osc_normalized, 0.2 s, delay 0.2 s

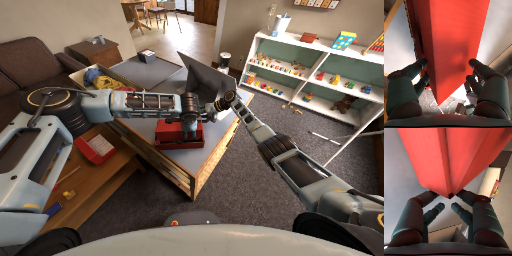R 622 -60 868, 13 73 -67, 11 66 75, 12, tips 19 -14 132, 19 14 131, -19 14 131, -19 -14 131. L 494 -7 932, 33 1 -94, 94 2 33, 74, tips 18 45 131, 19 -44 131, -19 -45 131, -19 45 131. Base. Head -3 53. Camera 129 -4 1417, 60 -3 -80, -5 -100 0

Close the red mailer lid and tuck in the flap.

[0.000, 0.000, 0.000, 0.000, 0.000, 0.000, 0.80, 0.000, 0.000, 0.000, 0.000, 0.000, 0.000, 0.000, 0.000, 0.000, 0.000, 0.000, 0.000, -0.001, -0.001, -0.028, 0.004, 0.026, -0.003, -0.30, 0.000, 0.000, 0.000, 0.000, 0.000, 0.000, 0.000, 0.000, 0.000, 0.000, 0.000, 0.000, 0.000, 0.000, 0.000, 0.000, 0.000]
